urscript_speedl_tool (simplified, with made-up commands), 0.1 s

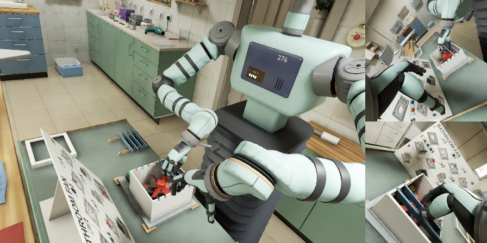R 39 547 587, -13 99 -3, -74 -12 -66, 10, tips 13 29 104, 18 52 106, 4 52 105. L 80 407 352, 0 100 1, 72 0 -70, 81, tips 13 10 103, 18 -89 104, 3 -90 105. Base. Camera 1512, 7 51 86, 99 -14 0

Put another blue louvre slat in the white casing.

right: speedl(in_tool([-0.002, 0.005, -0.054, 0.00, 0.00, 0.00]), a=5)
right: rq_move(207)
right: set_thumb([-0.003, -0.017, 0.003])
right: set_index([0.000, 0.000, 0.000])
right: set_middle([0.000, 0.000, 0.000])
left: speedl(in_tool([0.000, 0.000, 0.000, 0.00, 0.00, 0.00]), a=5)
left: rq_move(0)
left: set_thumb([0.000, 0.000, 0.000])
left: set_index([0.000, 0.000, 0.000])
left: set_middle([0.000, 0.000, 0.000])
set_base([0.000, 0.000, 0.00])
